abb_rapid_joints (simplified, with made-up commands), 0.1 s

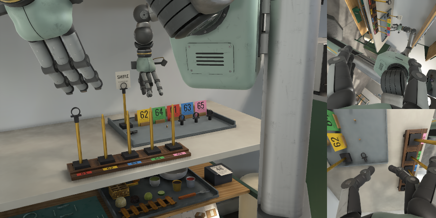R joints 121 76 -130 109 -78 4 -12, 430 -457 220, 0 1 -100, -69 73 1, 32, tips 0 -25 145, 23 102 129, 0 24 146, -23 102 129. L joints 56 142 -61 129 -41 85 -132, 206 366 495, 11 -87 -47, 24 -44 87, 126, tips 0 76 145, 23 -74 147, 0 -74 147, -23 -74 147. Torso joints 896. Base. Camera -89 827 527, 32 -91 -27, -95 -32 -3
T_ROB_R: MoveAbsJ [120.6,75.6,-130.5,109.0,-77.5,3.9,-12.1], v10, fine, tool0;
T_ROB_R: g_MoveTo 31.8;
T_ROB_R: Set_thumb [0.0,-25.4,144.9];
T_ROB_R: Set_index [23.0,102.2,129.2];
T_ROB_R: Set_middle [0.0,24.1,146.5];
T_ROB_R: Set_ring [-23.0,102.5,129.1];
T_ROB_L: MoveAbsJ [55.7,142.2,-61.3,129.1,-40.9,84.6,-132.1], v10, fine, tool0;
T_ROB_L: g_MoveTo 126.1;
T_ROB_L: Set_thumb [0.0,75.7,144.9];
T_ROB_L: Set_index [23.0,-74.0,146.6];
T_ROB_L: Set_middle [0.0,-74.0,146.6];
T_ROB_L: Set_ring [-23.0,-74.0,146.6];
Set_torso [896.4];
Set_base [0.0,0.0,0.0];

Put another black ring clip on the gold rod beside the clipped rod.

T_ROB_R: MoveAbsJ [119.8,80.4,-131.0,105.5,-77.7,1.7,-19.7], v300, fine, tool0;
T_ROB_R: g_MoveTo 32.0;
T_ROB_R: Set_thumb [0.0,-25.1,144.8];
T_ROB_R: Set_index [23.0,102.3,129.1];
T_ROB_R: Set_middle [0.0,24.2,146.4];
T_ROB_R: Set_ring [-23.0,101.9,129.4];
T_ROB_L: MoveAbsJ [55.7,142.1,-61.3,129.1,-40.9,84.6,-132.0], v10, fine, tool0;
T_ROB_L: Set_index [23.0,-74.1,146.5];
T_ROB_L: Set_middle [0.0,-74.1,146.5];
T_ROB_L: Set_ring [-23.0,-74.1,146.5];
Set_base [0.0,-0.1,0.0];
